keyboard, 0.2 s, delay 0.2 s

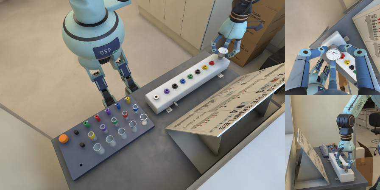R 318 512 554, 0 100 0, -56 0 -83, 34, tips 0 -22 145, 23 14 146, -22 14 146. Base. Camera 592, -5 83 55, 100 5 0

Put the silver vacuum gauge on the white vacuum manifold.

> d1 s1 e22 x15
